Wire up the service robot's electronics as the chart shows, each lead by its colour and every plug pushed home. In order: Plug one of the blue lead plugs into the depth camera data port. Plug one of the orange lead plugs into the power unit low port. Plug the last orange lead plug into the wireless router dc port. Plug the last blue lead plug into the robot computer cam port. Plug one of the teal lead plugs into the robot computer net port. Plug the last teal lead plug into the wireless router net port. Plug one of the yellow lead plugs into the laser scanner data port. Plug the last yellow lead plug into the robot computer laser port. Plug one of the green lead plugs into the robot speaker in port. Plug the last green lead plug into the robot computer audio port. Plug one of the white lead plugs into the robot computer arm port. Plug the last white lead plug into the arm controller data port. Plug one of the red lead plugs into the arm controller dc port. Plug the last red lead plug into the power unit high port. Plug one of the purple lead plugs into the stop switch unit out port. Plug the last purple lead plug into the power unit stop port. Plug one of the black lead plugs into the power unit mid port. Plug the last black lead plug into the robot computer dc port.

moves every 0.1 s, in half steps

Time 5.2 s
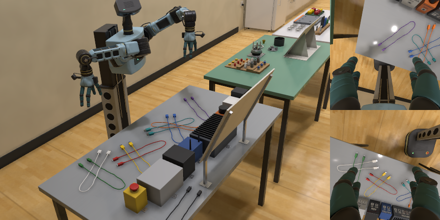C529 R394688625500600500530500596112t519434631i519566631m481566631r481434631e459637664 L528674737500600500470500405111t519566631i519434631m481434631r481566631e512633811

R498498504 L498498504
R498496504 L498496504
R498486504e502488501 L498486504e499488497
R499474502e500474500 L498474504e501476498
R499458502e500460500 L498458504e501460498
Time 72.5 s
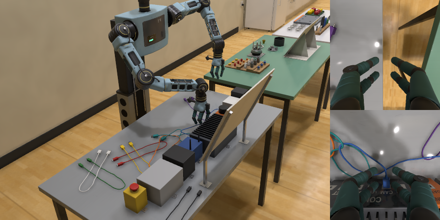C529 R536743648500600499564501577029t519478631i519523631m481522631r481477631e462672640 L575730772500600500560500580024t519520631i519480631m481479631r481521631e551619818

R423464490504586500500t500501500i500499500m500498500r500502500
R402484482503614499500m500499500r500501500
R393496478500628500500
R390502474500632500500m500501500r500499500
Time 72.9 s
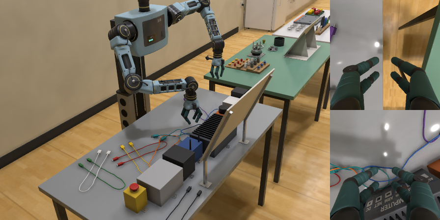C529 R523740646500600500594500534028t519478631i519522631m481521631r481479631e447676636 L575730772500600500560500580024t519520631i519480631m481479631r481521631e551619818

R392506475500634500500
R392506475502634501500
R390508476502634501500
R390508474499634502500
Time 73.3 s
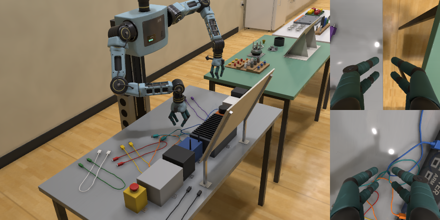C529 R504741642501600501588500452028t519478631i519522631m481522631r481478631e429679637 L575730772500600500560500580024t519520631i519480631m481479631r481521631e551619818

R390508476499634502500
R390506474499632502500
R394506476499628502500
R410506479499610502500e420490533
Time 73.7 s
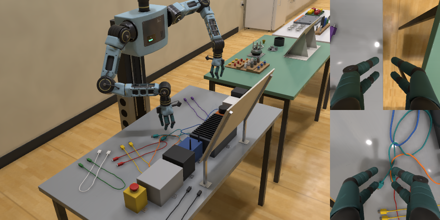C529 R486742638501600501531500405028t519478631i519522631m481522631r481478631e412680643 L575730772500600500560500580024t519520631i519480631m481479631r481521631e551619818

R428504483499588502500
R454502489499554502500
R476502495499528502500
hold
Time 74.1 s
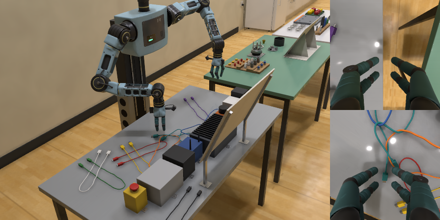C529 R479743636500600500500500400028t519478631i519522631m481522631r481478631e404678646 L575730772500600500560500580024t519520631i519480631m481479631r481521631e551619818

hold
hold
hold
hold
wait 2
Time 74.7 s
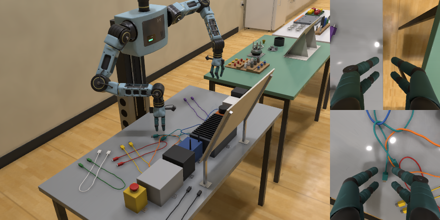C529 R479743636500600500500500400028t519478631i519522631m481522631r481478631e404678647 L575730772500600500560500580024t519520631i519480631m481479631r481521631e551619818

R513496504500484496500t500504500i500496500m500495500r500505500
R531492510501466494500
R553488514503444490500t500504500r500505500
R571484519504426487500t500504500i500496500m500496500r500504500
